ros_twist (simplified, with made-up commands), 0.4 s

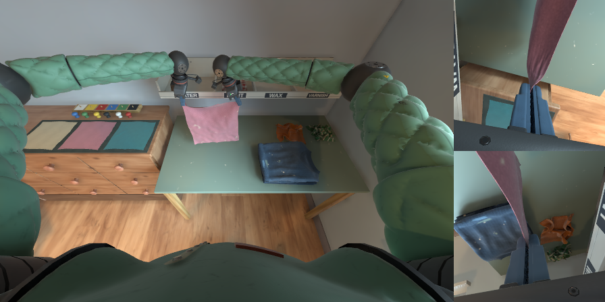R 839 -64 1137, 8 -40 -91, 100 0 9, 2. L 837 236 1137, 9 14 -99, -100 0 -9, 2. Base. Head 0 52. Camera 144 3 1621, 61 0 -79, 0 -100 0

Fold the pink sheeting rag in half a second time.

right_twist: {linear: {x: 0.000, y: -0.001, z: 0.000}, angular: {x: 0.00, y: 0.00, z: 0.00}}
right_gripper: {position: 0.000}
left_twist: {linear: {x: 0.001, y: 0.000, z: 0.001}, angular: {x: 0.00, y: 0.00, z: 0.00}}
left_gripper: {position: 0.000}
cmd_vel: {linear: {x: 0.000, y: 0.000}, angular: {z: 0.000}}
head: {pan: 0.00, tilt: 0.00}
